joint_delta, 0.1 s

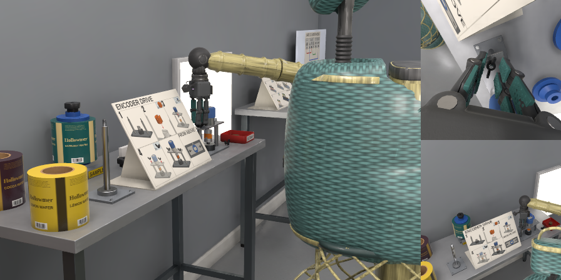R joints 125 81 67 114 100 99 -10, 590 -503 145, 0 1 -100, 67 -74 0, 25. Torso joints 573. Camera 16 1579 519, 24 -95 -21, -97 -25 0

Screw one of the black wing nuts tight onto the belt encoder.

R509495504494510512259500
